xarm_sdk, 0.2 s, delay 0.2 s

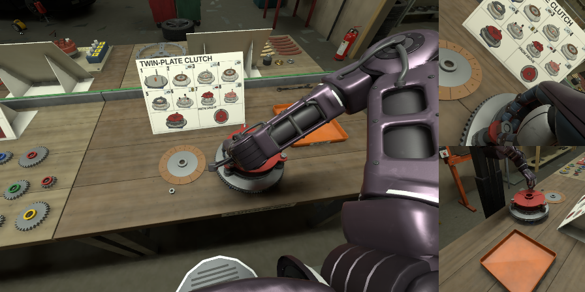R 416 -119 978, 0 0 -100, 100 -3 0, 11, tips 13 27 104, 21 51 105, 5 49 105, -8 33 49, -18 33 44. Base. Head -13 52. Camera 124 -19 1446, 60 -14 -79, -23 -97 0
arm.set_servo_cartesian([415.7, -118.7, 977.6, -179.9, 0.0, 88.4])
arm.set_gripper_position(113)
arm.move_thumb(12.6, 26.7, 104.2)
arm.move_index(20.7, 51.2, 105.2)
arm.move_middle(4.9, 48.9, 104.9)
arm.move_ring(-8.2, 33.3, 48.8)
arm.move_little(-17.8, 33.2, 43.9)
base.move(0.0, 0.0, 0.0)
head.move(-13.2, 52.0)

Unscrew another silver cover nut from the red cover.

arm.set_servo_cartesian([414.9, -118.4, 977.9, -179.7, 0.1, 128.3])
arm.set_gripper_position(0)
arm.move_thumb(14.1, 39.5, 100.3)
arm.move_index(18.9, 43.4, 102.4)
arm.move_middle(4.8, 44.4, 102.4)
arm.move_ring(-8.2, 33.8, 48.3)
arm.move_little(-17.7, 33.7, 43.3)
base.move(0.0, 0.1, 0.0)
